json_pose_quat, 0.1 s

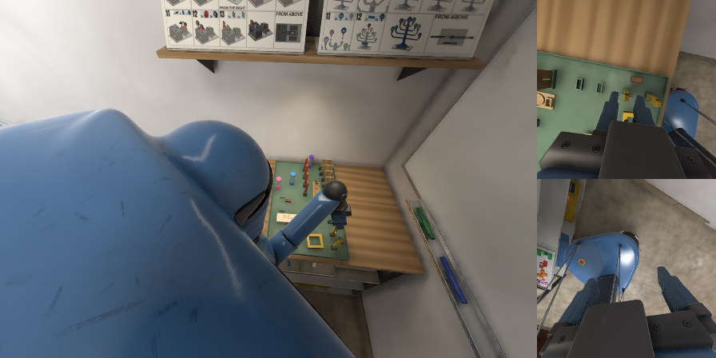R 227 -215 846, 0 0 -100, 0 -100 0, 94. L 490 213 905, 28 -20 -94, -58 -81 0, 26. Base. Head 60 50. Camera 69 66 1588, 32 56 -77, 87 -50 0
{"right": {"position": [0.227, -0.215, 0.846], "rotation": [0.000, 1.000, 0.000, -0.001], "gripper": 0.094}, "left": {"position": [0.490, 0.213, 0.905], "rotation": [0.051, 0.938, -0.300, 0.165], "gripper": 0.026}, "base": [0.000, 0.000, 0.000], "head": [1.049, 0.872]}

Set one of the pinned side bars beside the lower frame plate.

{"right": {"position": [0.227, -0.214, 0.846]}, "left": {"position": [0.490, 0.210, 0.902], "rotation": [0.053, 0.937, -0.303, 0.164]}}
